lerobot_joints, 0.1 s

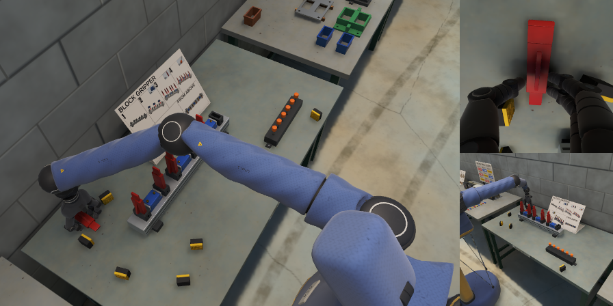R joints 92 4 -123 51 -64 22 -125, 986 -27 24, 0 1 -100, -6 -100 -1, 42, tips 0 -33 177, 15 31 179, -15 32 178. Torso joints 730. Base. Camera 198 259 1379, 28 -50 -82, -87 -49 0
{"j1.pos": 92.4, "j2.pos": 4.1, "j3.pos": -123.4, "j4.pos": 51.5, "j5.pos": -63.6, "j6.pos": 21.9, "j7.pos": -124.7, "grip.pos": 27, "thumb_x.pos": 0.0, "thumb_y.pos": -32.9, "thumb_z.pos": 176.7, "index_x.pos": 15.2, "index_y.pos": 30.6, "index_z.pos": 178.7, "middle_x.pos": -15.2, "middle_y.pos": 31.5, "middle_z.pos": 178.4, "t1.pos": 729.8, "forward.pos": 0.0, "left.pos": 0.0, "turn_left.pos": 0.0}

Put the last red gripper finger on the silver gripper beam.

{"j1.pos": 92.4, "j2.pos": 4.1, "j3.pos": -123.4, "j4.pos": 51.4, "j5.pos": -63.6, "j6.pos": 21.9, "j7.pos": -124.7, "grip.pos": 15, "thumb_x.pos": 0.0, "thumb_y.pos": -27.2, "thumb_z.pos": 176.7, "index_x.pos": 15.2, "index_y.pos": 29.2, "index_z.pos": 177.8, "middle_x.pos": -15.2, "middle_y.pos": 24.7, "middle_z.pos": 178.4, "t1.pos": 729.7, "forward.pos": 0.0, "left.pos": 0.0, "turn_left.pos": 0.0}
